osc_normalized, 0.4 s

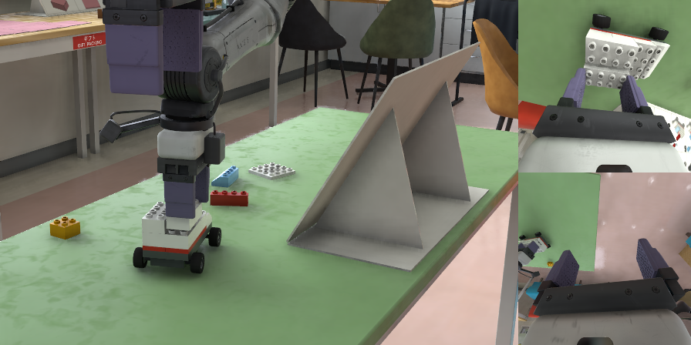R 401 -382 1044, 0 0 -100, 0 -100 0, 94. L 308 6 797, 0 0 -100, 0 100 0, 57. Base. Camera 602 -986 1151, -19 94 -29, 98 20 2

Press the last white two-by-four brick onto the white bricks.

[0.000, 0.000, 0.000, 0.000, 0.000, 0.000, -1.00, -0.008, 0.000, -0.042, 0.000, 0.000, 0.014, 0.01, 0.000, 0.000, 0.000]
